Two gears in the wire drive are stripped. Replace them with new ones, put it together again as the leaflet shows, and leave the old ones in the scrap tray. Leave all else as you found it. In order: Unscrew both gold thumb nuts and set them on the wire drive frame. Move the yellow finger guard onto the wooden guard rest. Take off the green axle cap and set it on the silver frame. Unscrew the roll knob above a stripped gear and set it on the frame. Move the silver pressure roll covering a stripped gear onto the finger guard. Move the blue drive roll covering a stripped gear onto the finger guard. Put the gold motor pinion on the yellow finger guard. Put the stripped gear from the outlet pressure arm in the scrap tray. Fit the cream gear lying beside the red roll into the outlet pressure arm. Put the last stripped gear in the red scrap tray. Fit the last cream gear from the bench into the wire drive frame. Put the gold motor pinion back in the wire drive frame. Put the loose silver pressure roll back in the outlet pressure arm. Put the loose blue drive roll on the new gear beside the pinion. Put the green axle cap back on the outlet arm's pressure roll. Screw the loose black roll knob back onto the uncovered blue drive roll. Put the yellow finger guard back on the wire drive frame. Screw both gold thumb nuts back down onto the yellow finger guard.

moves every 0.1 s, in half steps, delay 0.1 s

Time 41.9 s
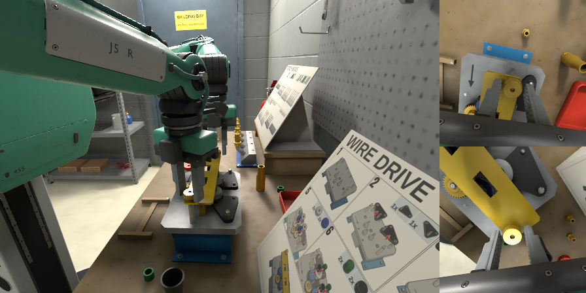C521 R481562341499600500576501435033e433483266 L494561393500600499599500486033e483493484

R498498499502624501500 L498498499500626500500
R498498499502624501500e498474512 L498498499500626500500e504510497
R498498499500624500500 L498500499500624500500
R497498501500624500500e499470520 L497498501500624500500
R497498501500624500500 L497498501500624500500
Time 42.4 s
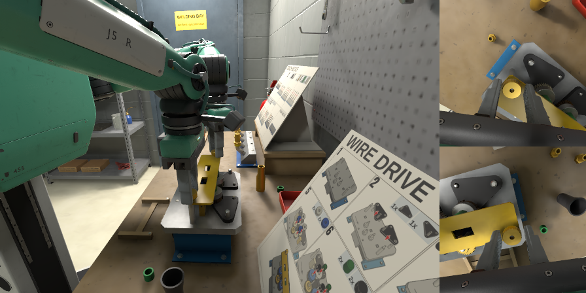C521 R481562342499600501475500403033e432475269 L494561393500600499530499404033e483496485

R496498498500624500500e496468521 L498498499500624500500e502508496
R497498496500596500467 L498500499502596501467
R498498499500550500500 L498498499500550500500
L498498499500514500500
hold
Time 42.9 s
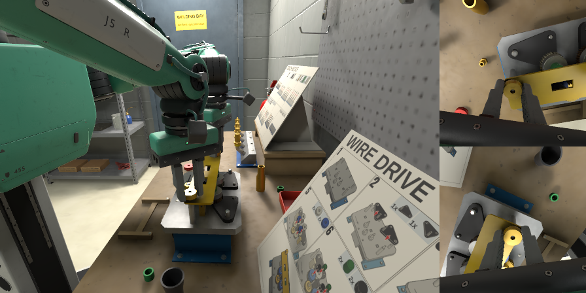C521 R481562342499600501414500449026e431469273 L494561394499600499454499411025e483498485

R496498498500472500500 L498498499500472500500
R496498498500426500500e505524487 L498498499500424500500
R496498498500390500500 L496498498501390498500
R496498498500378500500e506536483 L496498498501378498500e502488496
R496498498500376500500 L496498498500376500500
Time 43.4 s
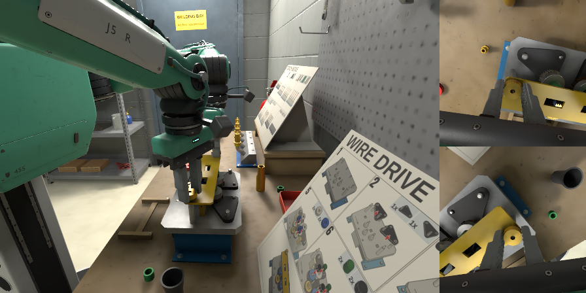C521 R481562342499600501454500411026e432472271 L494561394500600499509499400025e483497485

R496498498500374500500e507532486 L496498498500376500500e497486496
R496498498500374500500 L496498498500376500500
R496498498500374500500e506530489 L498498499500376500500
R496498498500376500500 L498496499500376500500
R496498498500376500500e503528490 L498496499500376500500e501486494
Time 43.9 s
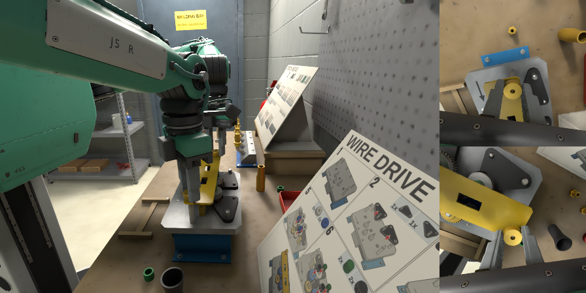C521 R481562342499600501561501421026e433480267 L494561394500600499593500464025e483494484

R495498497500376500500 L499496497500374500500
R495498497500376500500e504524493 L499496497500376500500
R496498498500376500500 L499496497501376498500
R496498498500376500500e504524493 L499496497501376498500e499484493
R497498496500378500500 L499496497501376498500
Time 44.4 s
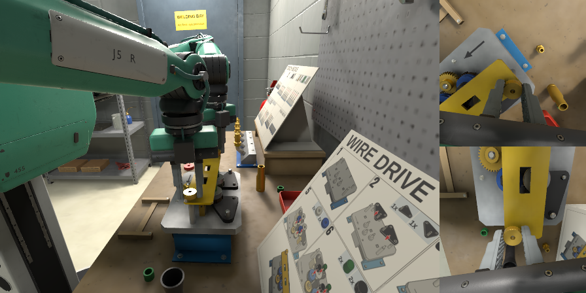C521 R481562342499600500598501521026e434487265 L493561394499600499572501569025e482491484

R497498496500376500500e503522495 L498496499501376498500
R497498496500376500500 L500496500501376498500e498484495
R497498496500376500500 L500496500501376498500
R496498498500376500500e502520496 L498498499500376500500e497482492
R498498499500376500500 L498498499500376500500
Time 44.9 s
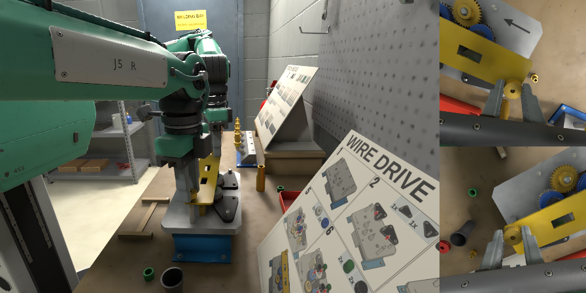C521 R481562342499600501524500597026e434492263 L494561394499600499469500595025e481487483

R498498499500376500500e502516496 L498496499501376498500
R498498499500376500500 L498496499501374498500
R498496499501402498500 L500496500500402500500
R498496499500450500500 L500496500500450500500
R497494501500486500500 L498494499
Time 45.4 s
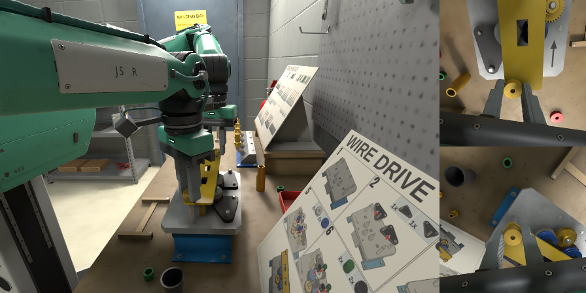C521 R481561341499600501432499574026e435496262 L494561393499600499404499527025e481482482

Re501494503
hold
hold
R498486499 L497486501
R496476498 L497476501
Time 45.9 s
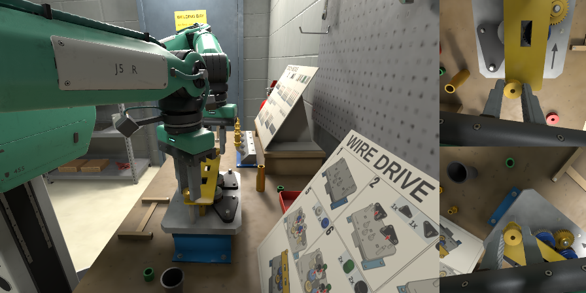C521 R481561342499600500431499573026e434496262 L494560393499600500403500525025e480482482

R493472501 L491474500
R490476502500506500500 L484478501500506500500
R491486500500538500500 L484486501500538500500e497496501
R491492500500576500500e496484500 L486494502500572500500e501506503
R491496500500598500500e496482503 L487498500500596500500e505514503
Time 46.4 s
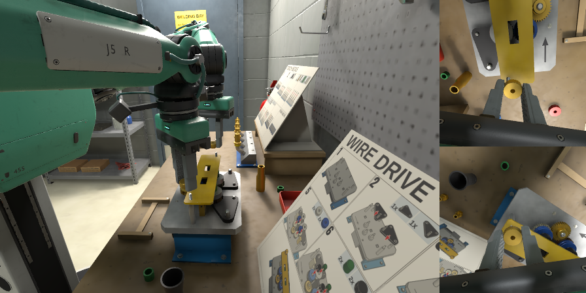C521 R480556342499600500453499588026e433492262 L491555394500600499413500549025e479480483

R490496502500606500500e496482503 L486500502500608500500e505518503
R490498502500608500500e496484503 L486500502500610500500e505520503
R491498500500608500500e496484503 L487500500500612500500e505520503
R491496500500608500500e496482503 L487498500500612500500e506518501
R491498500500608500500e498482504 L486500502500612500500e504518500
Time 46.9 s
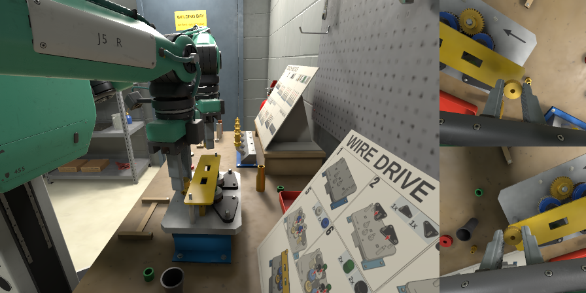C521 R478556342499600501538500593026e432488262 L488555394500600499484501599025e480484484

R491498500500608500500e497482505 L487498500500610500500e505516503
R491500500499608502500e497482505 L487500500500610500500e504518500
R491500500499608502500e497480505 L487500500500612500500e504518502
R493498501500608500500e496480507 L487500503500612500500e504516502
R491498500500606500500 L488500501500610500500e504514502
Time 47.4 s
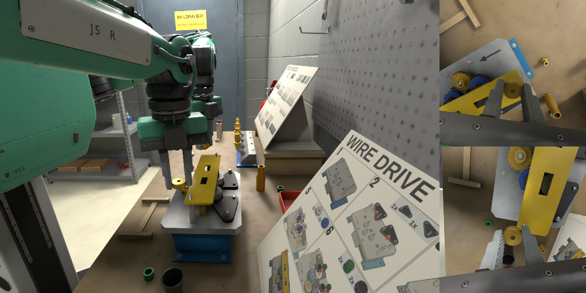C521 R476556342499600501598501520026e431482263 L485556394500600499575500566025e481488485

R491498500500608500500 L487502500500612500500e504516500
R491500500500608500500 L487500500500612500500e504516500
R493500501500610500500 L486500502499612502500e503514499
R491500500500608500500 L486502502501612503500
R491500500500608500500e495474513 L487502500500612500500
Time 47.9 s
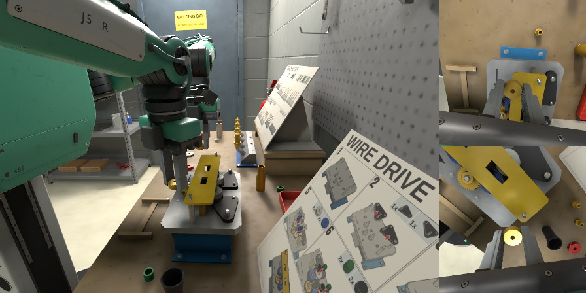C521 R475556342499600501571501430026e429476265 L483557394499600499596500472025e481491486

R491500500500608500500e494470515 L488500498500612500500
R493502501500604500500e498474517 L488500501500612500500
R490512502500574500500 L488502501500610500500
R488528501500542500500 L486504502500606500500
R491554500 L481510502500584500500
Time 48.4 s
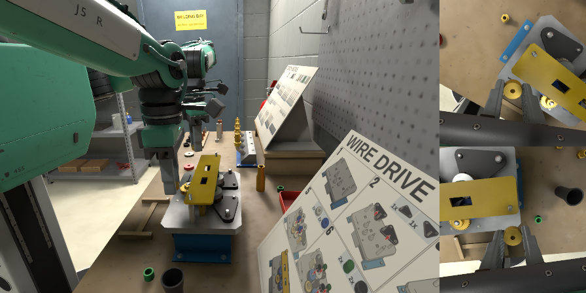C521 R473558342499600501497501400026e428469268 L480557395499600499527500404025e482495486

R496574498500504500500e524534506 L479518501500554500500e503510499
R498572499e525534508 L484542501500526500500e505518496
R498556499e520528506 L491564500e507530495
R497536501e512520502 L497568501
R498520499e508514502 L498556499
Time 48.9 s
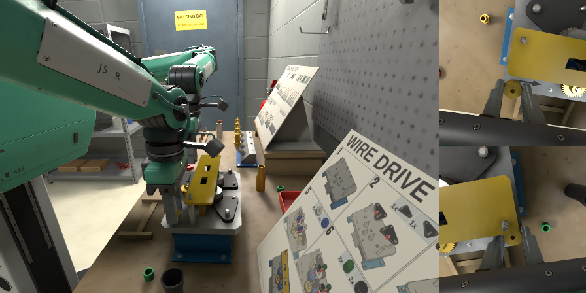C521 R472575342499600501493501400026e433476270 L477568395499600500493499400025e483500486

R498508499e504508500 L498538499
R497500501500502500511 L498522499
R496500500 L497510501
hold
hold
